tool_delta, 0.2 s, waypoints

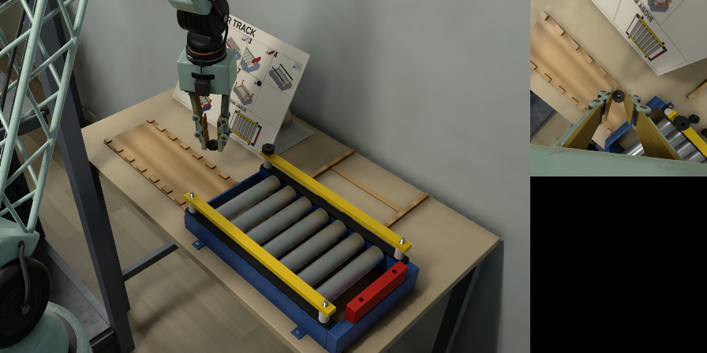R -127 885 1170, 1 100 2, 98 0 -17, 28. Camera 990, 0 65 76, 100 0 0

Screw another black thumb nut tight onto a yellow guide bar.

R468502488500498467491
